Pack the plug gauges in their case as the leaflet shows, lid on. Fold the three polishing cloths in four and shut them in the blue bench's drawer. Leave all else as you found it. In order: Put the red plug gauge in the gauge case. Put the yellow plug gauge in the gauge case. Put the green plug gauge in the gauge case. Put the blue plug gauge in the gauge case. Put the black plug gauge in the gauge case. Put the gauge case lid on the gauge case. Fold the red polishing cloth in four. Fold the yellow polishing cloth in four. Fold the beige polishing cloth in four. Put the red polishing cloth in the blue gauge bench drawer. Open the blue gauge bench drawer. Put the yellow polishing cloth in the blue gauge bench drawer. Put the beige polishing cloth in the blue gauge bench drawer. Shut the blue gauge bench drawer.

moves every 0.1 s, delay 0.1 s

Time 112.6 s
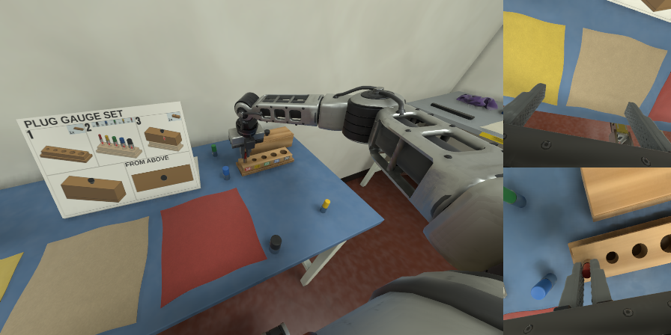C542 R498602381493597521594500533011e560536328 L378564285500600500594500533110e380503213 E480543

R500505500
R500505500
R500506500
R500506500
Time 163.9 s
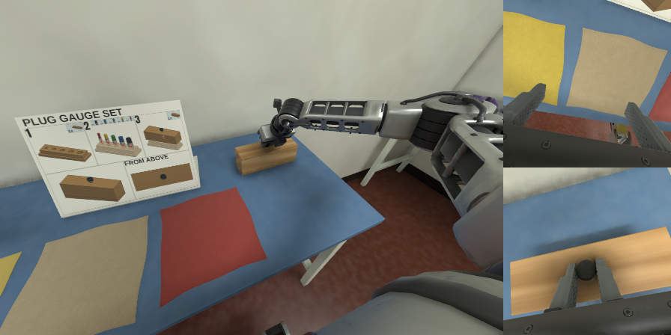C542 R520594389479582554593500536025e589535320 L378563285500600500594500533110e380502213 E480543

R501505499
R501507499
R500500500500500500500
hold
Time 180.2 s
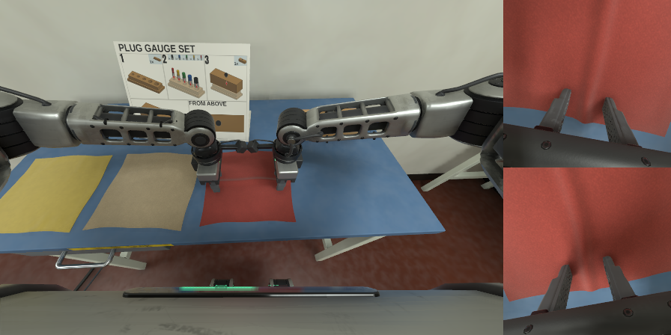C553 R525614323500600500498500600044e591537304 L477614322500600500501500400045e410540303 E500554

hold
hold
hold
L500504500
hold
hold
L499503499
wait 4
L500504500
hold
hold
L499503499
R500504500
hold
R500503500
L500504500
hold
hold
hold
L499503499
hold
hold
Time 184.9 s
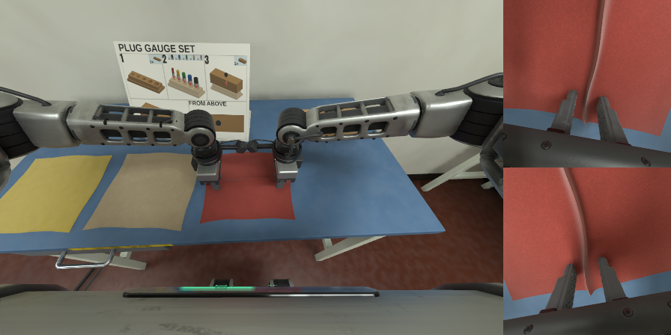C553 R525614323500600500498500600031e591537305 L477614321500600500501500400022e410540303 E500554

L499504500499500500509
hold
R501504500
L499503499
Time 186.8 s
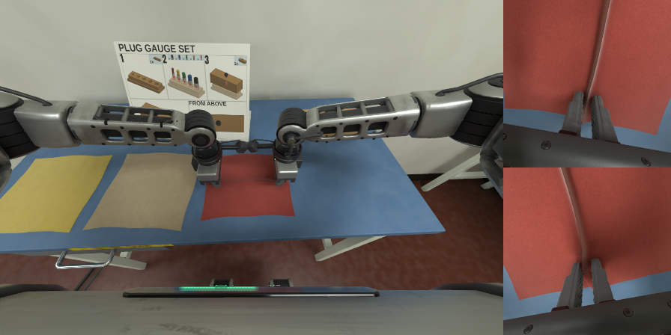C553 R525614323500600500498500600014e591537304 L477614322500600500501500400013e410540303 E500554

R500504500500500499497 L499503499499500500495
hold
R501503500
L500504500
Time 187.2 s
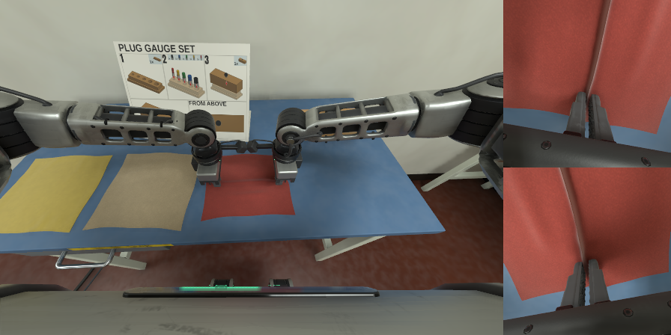C553 R525614323501600500498500600007e591537305 L477614321500600500501500400006e410540303 E500554

R501503500500500500495 L500504500500500500495
hold
L499503499
R501504500
hold
L499504500
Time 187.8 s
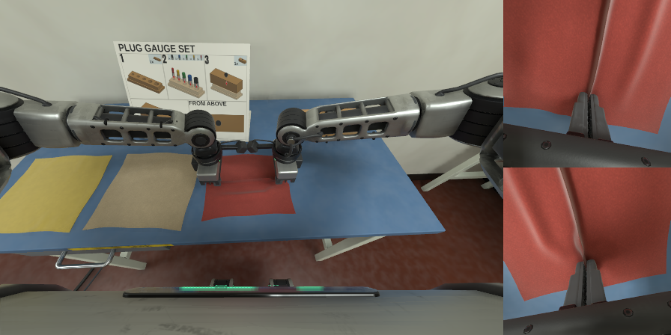C553 R525614323500600500498500600002e591537305 L477614322500600500501500400002e410540303 E500554

R501503500
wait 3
R500499500 L499500499
R500495500 L499495499
R500487500 L499487500
R500481501 L499480500
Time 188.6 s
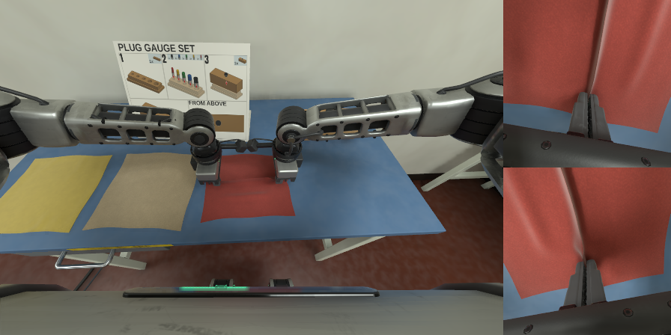C553 R525612322501600500498500600002e591536304 L477612321500600500501500400002e410539303 E500554

R500479502 L500478502
R501479504 L500479505
R500480508 L500479509
R500481511 L500481511
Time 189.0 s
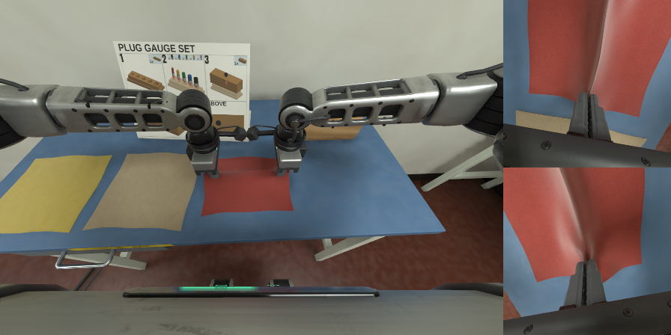C553 R525602324500600500498500600002e592532304 L477602323500600500501500400002e409535303 E500554

R500482514 L500483514
R500483516 L500484515
R500484517 L500483517
R500484518 L499483518
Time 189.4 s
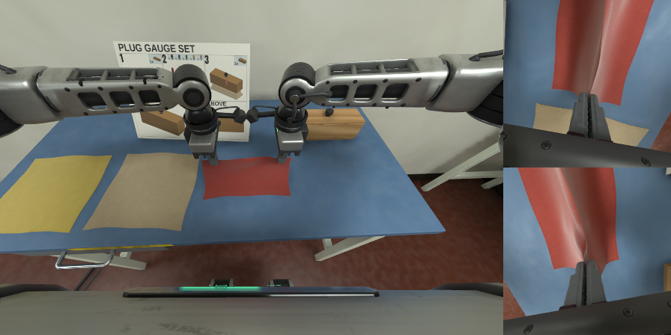C553 R525594330500600500498500600002e592528305 L477594329500600500501500400002e410532304 E500554

R500484518 L499483518
R500484518 L500483517
R500485516 L499484516
R500486515 L500486515
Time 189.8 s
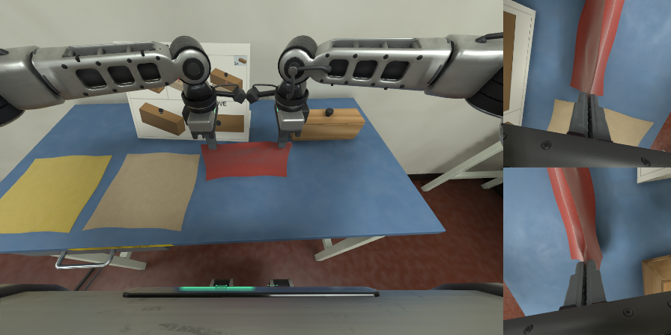C553 R525587338500600500498500600002e589525306 L477587337500600500501500400002e412528305 E500554

R500489511e497498501 L500489512e505492503
R500493507e497496501 L500493507e504493502
R501497504e499495500 L500497503
hold
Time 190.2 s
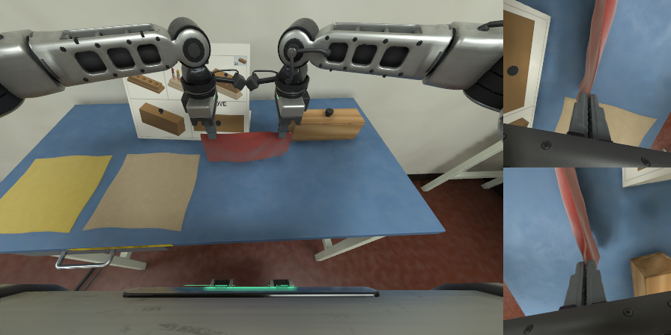C553 R525583343501600500498500600002e588523307 L477582341500600500501500400002e414525306 E500554

R500500500
hold
hold
hold
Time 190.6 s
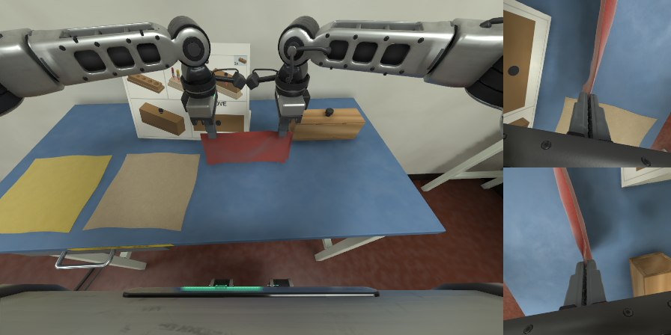C553 R525583343501600500498500600002e588522307 L477582341500600500501500400002e414525306 E500554

hold
hold
hold
hold
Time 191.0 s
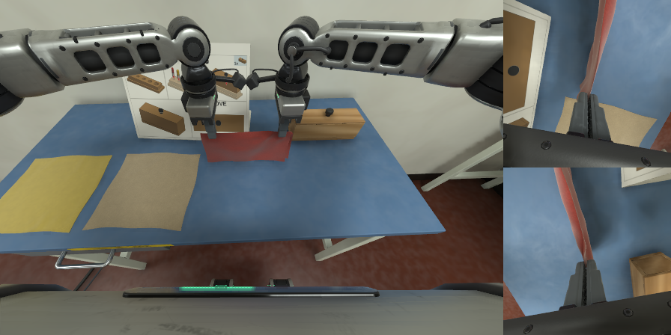C553 R525583343501600500498500600002e588522307 L477582341500600500501500400002e414525306 E500554

hold
hold
hold
hold
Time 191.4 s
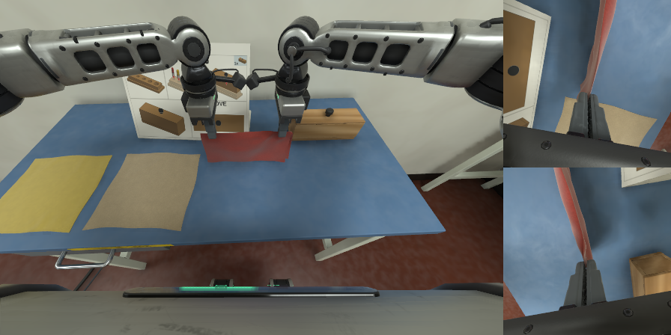C553 R525583343501600500498500600002e588522307 L477582341500600500501500400002e414525306 E500554

hold
hold
hold
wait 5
R500501497 L500502498501500500500
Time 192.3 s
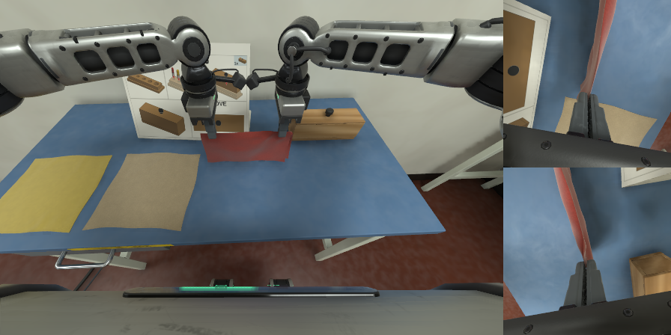C553 R525583343501600500498500600002e588522307 L477582341500600500501500400002e414525306 E500554

R500503494502500500500 L500504495502500500500
R500506490504500500500 L500505491503499500500
R500507487504500500500 L500506488504499500500
R500508485505500500500 L500508486505500500500
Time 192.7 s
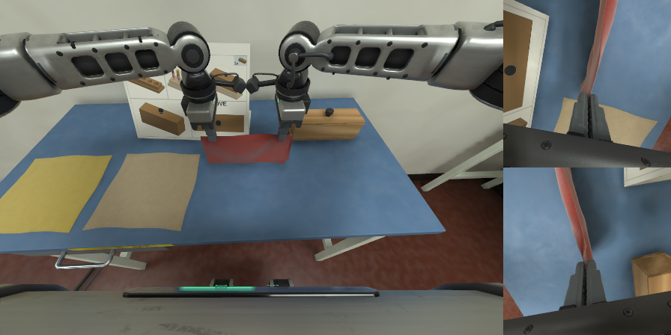C553 R525584340501600503498497600002e589523306 L477584339500600503502503400002e412526305 E500554

R500509484505501500500 L500509485506500500500
R500510484505501500500 L500509485506500500500
R500510485505500501500 L500510485505500500500
R500510485504500500500 L500512485504500500500
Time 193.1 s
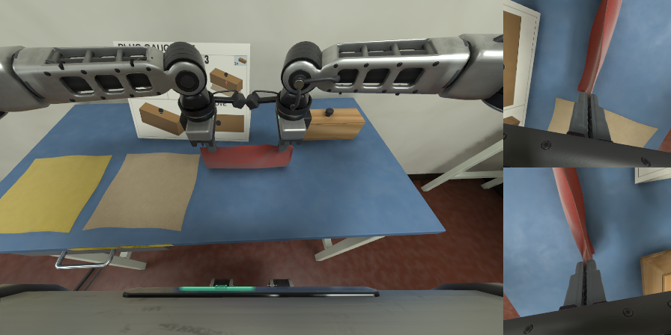C553 R525588333501599511499489599002e593524304 L477588332500599512502512401002e409527303 E500554

R500511486504500500500 L501512484504500500500
R500512487505500500500 L500512485504500500500
R501512486504500500500 L500512485504500500500
R501512486504500500500 L500512485504500500500
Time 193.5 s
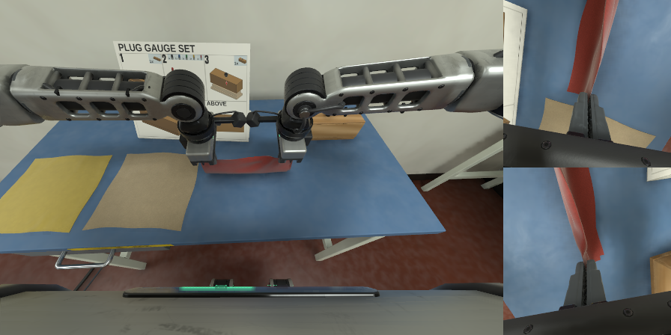C553 R525593327500598518499482598002e595526303 L477593326501598518502518402002e407530302 E500554

R500511486505500500500 L501511486505500500500
R500511486504500500500 L501512486505500500500
R500511486504500500500 L500512486504500500500e501504500
R501512486504500500500 L500512487504500500500
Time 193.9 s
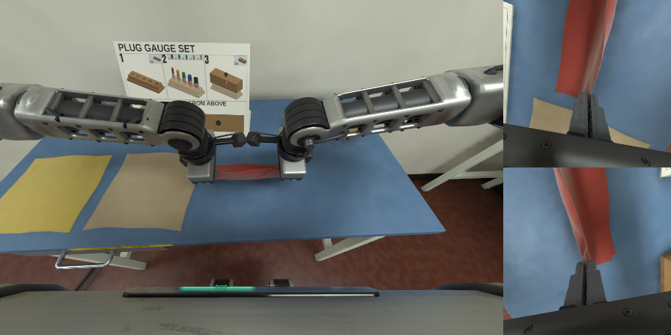C553 R525598321500597525499475597002e595529303 L477598319501597525502525403002e406533301 E500554

R500512486504500500500 L500512487504500500500
R500512486505500500500 L500512486504500501500
R500511487505500500500e495506502 L500511486505500501500
R500512486504500500500 L500512486505500500500
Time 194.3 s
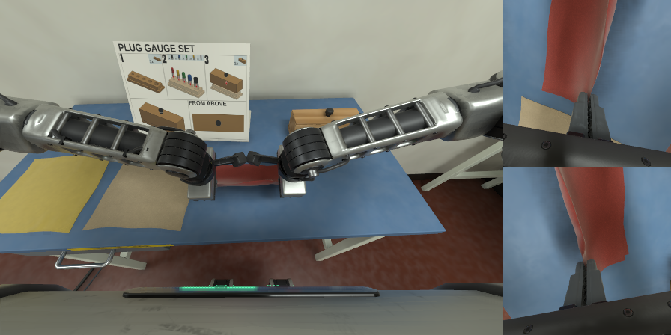C553 R525603314500595531499469595002e595533303 L477604313500595531502531405002e407536301 E500554

R500512486504500500500 L500512487504500500500
R500512486504500500500 L500511487504500500500
R500511487504500500500 L500510487504500500500
R500507491503500500500 L500508491503500500500
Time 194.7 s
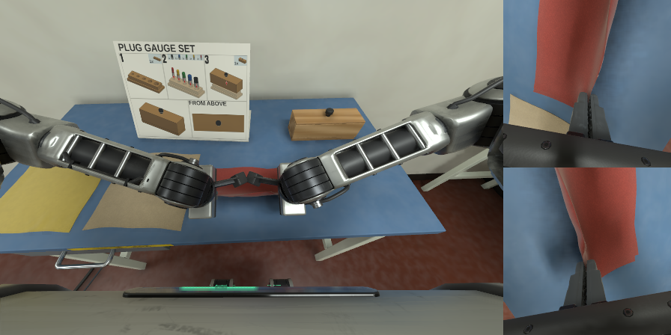C553 R525609308500593537499463593002e592537304 L477609307500593538502538407002e408542301 E500554

R500505494502500500500 L500506494
hold
hold
L500500500
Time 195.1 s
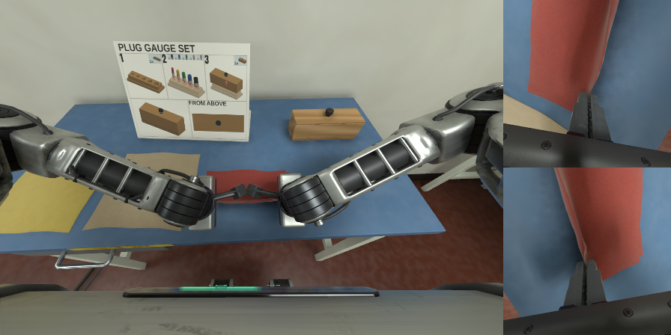C553 R525611305500591541499460591002e591540304 L477611304500592540502540408002e409545301 E500554

hold
R500500500500500500515 L500500500501500500515
R500500500500500500508 L500500500501500500508
R500499500 L500500500
hold
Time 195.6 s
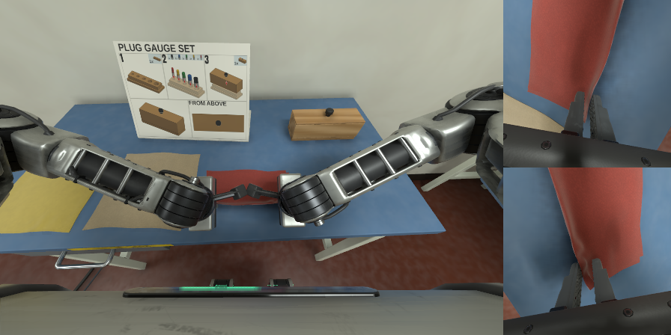C553 R525611305500591540499460591010e591540304 L477611304500591541502541409010e409545301 E500554

R500499500500500500510 L500499501500500500510
R500499500 L500498501
R500497501500500500518 L500497500500500500508
R500494501 L500494499
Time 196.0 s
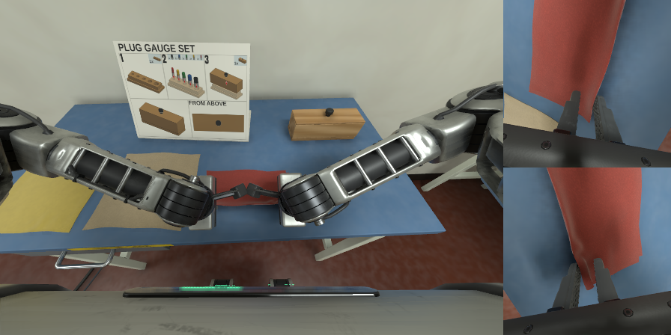C553 R525610305500592540499460592029e591540304 L477611304500591541502541409028e409544301 E500554

R500491500 L500491499
R500487499 L500487500
R500484500499500499500 L500484501499500500500
R500484504495500499500 L500485504495500501500
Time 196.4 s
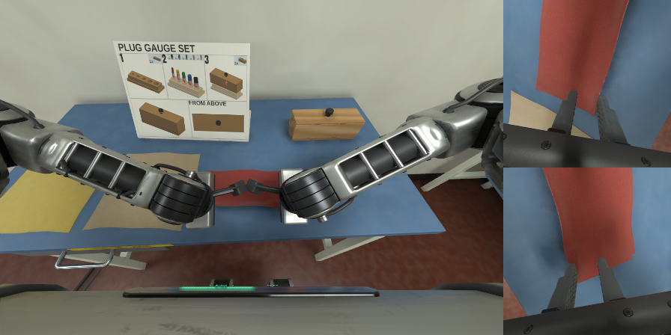C553 R525605305500592540499460592028e591538304 L477606304501591541502541409028e409542302 E500554

R500486507490500500500 L499486506490500501500
R502487507488500500500 L498486506487500500500
R504486507488500500505 L496486505488500500505
R510487507490500500500 L489487502491500500500
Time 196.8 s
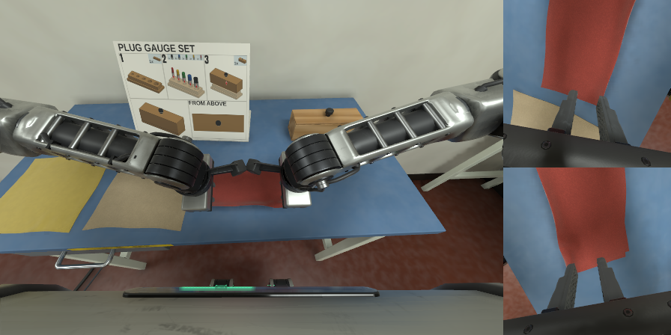C553 R526599308501596526498474596028e594532303 L476599306500596526502526404028e406536301 E500554

R517488507493500500500 L482489499494500500500
R523490508495500500500 L475491496497500500500e474488480
R527492508495500500505 L470492494498500500500
R529493508495500500500e525492479 L468492494498500500500
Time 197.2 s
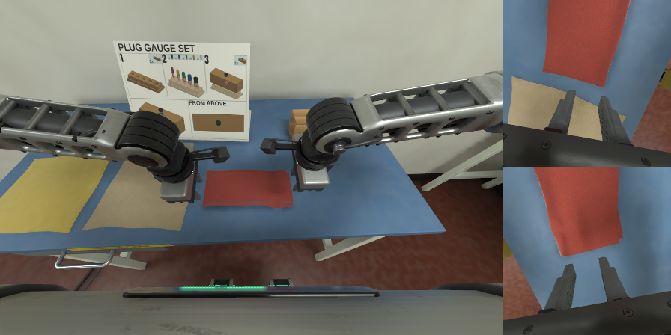C553 R534594311500599516498484599039e603527298 L467594306500598519502519402033e398531295 E500554

R530493508496500500503e524492478 L468491494498500500503
R530492507496500500500e521495478 L468492494498500500500
R530492507496500499504e518496480 L468492494498500500500
R530492508496500499500 L468492494497500501500
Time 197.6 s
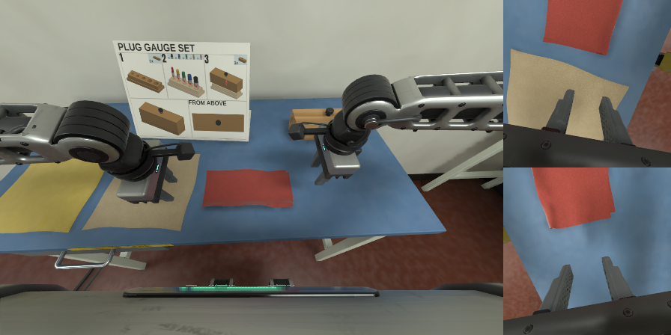C553 R547590314500600509498491600046e614524288 L453590303500599515502515401036e385528280 E500554

R529493507496500500503 L469493494497500501503
R528493507496500500500 L470494494
R525493507496500499500 L473494495499500500500
R519494506497500499500 L480495496498500500500
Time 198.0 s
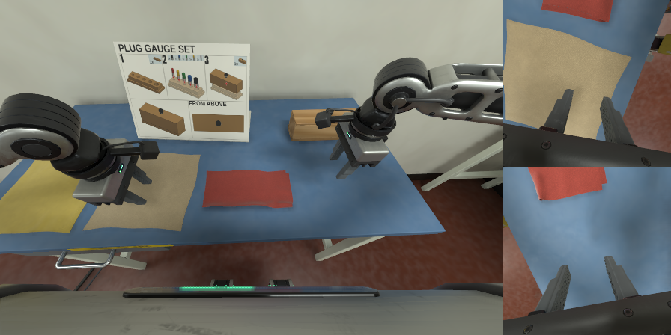C553 R560588317500600503498497600048e621524279 L439588301500599512501512401039e376527263 E500554

R513496504498500500500 L487497497
R506498502 L494499498
R502500500500500500505 L498500499500500500504
R500500500
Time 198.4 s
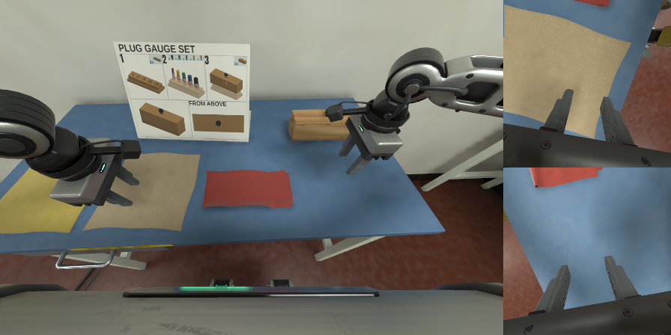C553 R565586319500600500498500600052e622524276 L435587299500599511501511401039e374527255 E500554

R500500500500500500497 L500500501
hold
L500500500500500501504
L500500500500500500497
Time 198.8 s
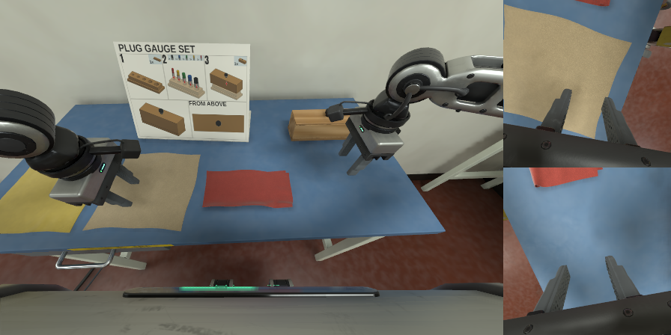C553 R565586319500600500498500600050e623524276 L434587300500599511501511401043e374527254 E500554

L500500500500500500500
hold
hold
B497500504
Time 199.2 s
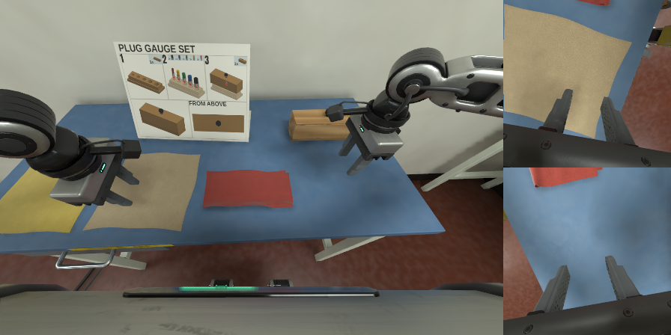C553 R565586319500600500498500600050e623524276 L434587300500599511501511401040e374527255 E500554

B490500515
B480499530
R499499499 B469499544
L499499498 B461498556
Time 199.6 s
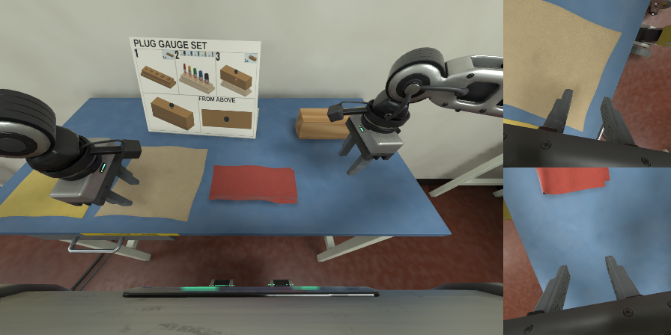C554 R565586319500600500498500600050e623524275 L434587299500599510501510401040e375527258 E500554

R499500499 B456498564
L500500499 B453497568
R500500500 B453497568
B455497565
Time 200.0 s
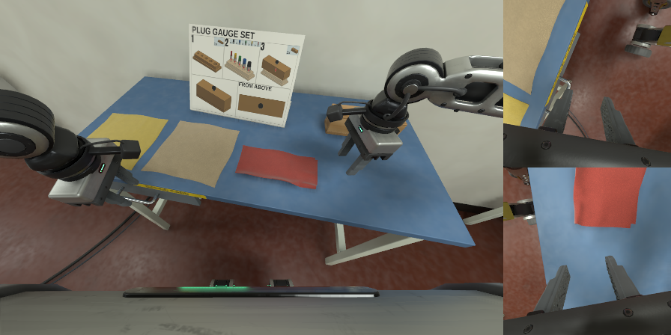C553 R565586319500600500498500600050e624524275 L434587299500599511501511401040e375527260 E500554

B461498558
B468498547
B477499534
L501500501 B487500519
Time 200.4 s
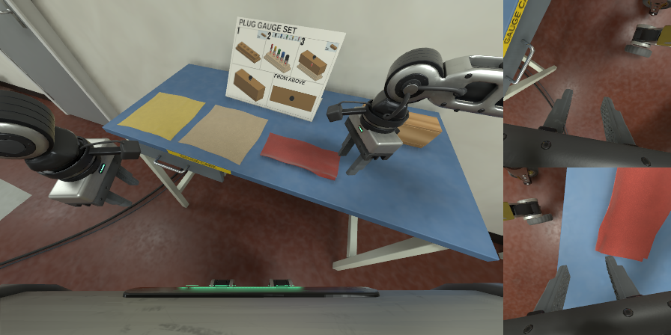C553 R565586319500600500498500600050e623524276 L434587300500599511501511401040e375527258 E500554

B497500508
R501501501 L501500502 B501500507
L501500502 B501500514
B500500524
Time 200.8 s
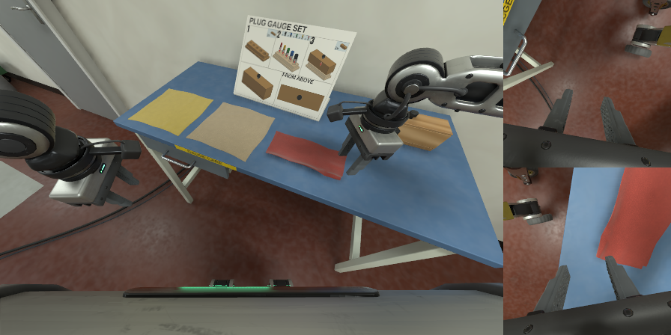C554 R565586319500600500498500600050e623524275 L435587299500599511501511401040e374527255 E500554

R499499499 L499500499 B500500533
B500500541
B499500548
R499500500 B499500554
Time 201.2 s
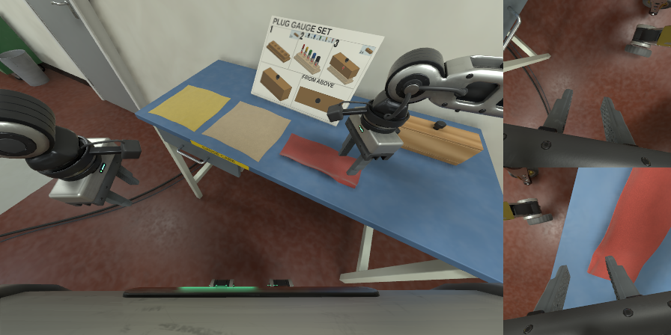C553 R565586319500600500498500600050e623524273 L434587300500599511501511401040e375527257 E500554

L499500499 B500500560
B500500566
B500500571
B500500574
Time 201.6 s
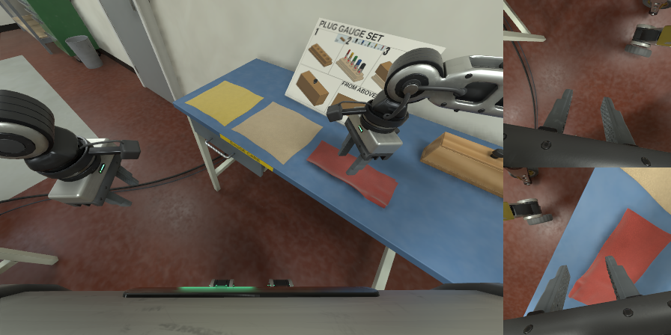C554 R564586319500600500498500600050e624524273 L434587299500599511501511401040e375527258 E500554

B500500577
L500500500 B500500579
B500500580
B500500580
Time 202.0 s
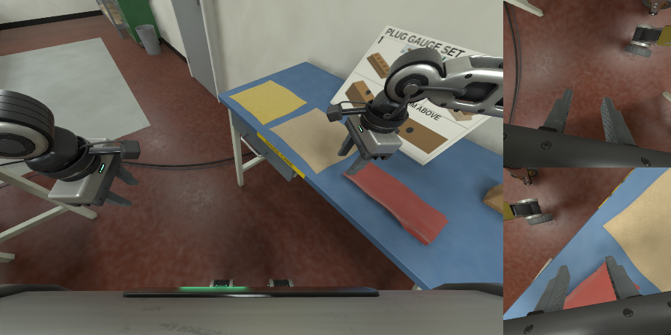C553 R565586319500600500498500600050e624524272 L434587299500599511501511401040e375527258 E500554

B500500579
B500500577
B500500574
B500500570
